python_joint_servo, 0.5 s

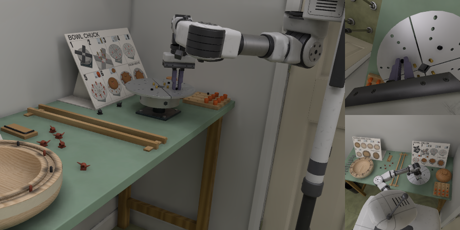R joints -61 93 88 123 -94 -90 -7, 648 -3 118, 0 -1 -100, 81 58 0, 9. Torso joints 675. Base. Camera 92 1239 468, 39 -86 -32, -90 -44 8
arm.servo_j([-1.066, 1.630, 1.529, 2.138, -1.644, -1.569, -0.127])
arm.gripper.move(0.009)
torso.move(0.675)
base.move(0.000, 0.000, 0.000)

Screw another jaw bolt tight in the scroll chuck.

arm.servo_j([-1.067, 1.608, 1.508, 2.143, -1.631, -1.606, 1.087])
arm.gripper.move(0.000)
torso.move(0.673)
